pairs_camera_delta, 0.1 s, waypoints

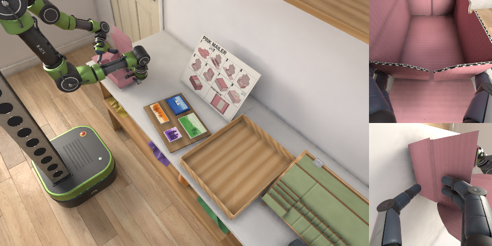R -294 -272 1429, -51 -5 86, -41 -86 -30, 37, tips 0 -26 146, 12 28 147, -12 28 147. L -447 -367 1588, 56 82 8, -78 56 -27, 126, tips 0 90 137, 12 -89 136, -12 -80 143. Base. Camera 1089, 4 -60 -80

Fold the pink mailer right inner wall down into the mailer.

R: position x=-1 y=-2 z=-1 rotation rx=+1.1 ry=-0.7 rz=+0.6 grip=-3 index index_x=+0 index_y=-1 index_z=+0 middle middle_x=+0 middle_y=-4 middle_z=-1 | L: position x=+0 y=+1 z=+0 rotation rx=+0.3 ry=+0.6 rz=+0.3 thumb thumb_x=+0 thumb_y=-7 thumb_z=+4 index index_x=+0 index_y=+3 index_z=+2 middle middle_x=+0 middle_y=+7 middle_z=+3 | base forward=+1 left=+0 turn_left=+0.0
